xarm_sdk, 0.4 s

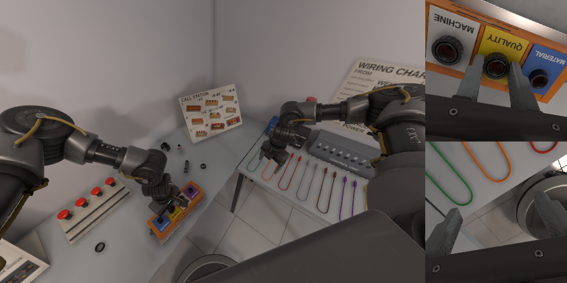R 451 -410 871, 0 0 -100, -97 -25 0, 89. L 398 78 824, 1 0 -100, -64 77 0, 30. Base. Camera 128 -24 1455, 67 -20 -71, -29 -96 0
right.set_servo_cartesian([451.5, -410.1, 871.3, 179.7, 0.0, -75.3])
right.set_gripper_position(692)
left.set_servo_cartesian([397.9, 78.1, 823.9, -179.8, 0.4, -140.3])
left.set_gripper_position(234)
base.move(0.0, 0.0, 0.0)

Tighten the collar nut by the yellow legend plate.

right.set_servo_cartesian([451.4, -410.2, 871.3, 179.7, 0.0, -75.3])
right.set_gripper_position(382)
left.set_servo_cartesian([396.1, 78.5, 823.7, -179.8, 0.4, -141.3])
left.set_gripper_position(349)
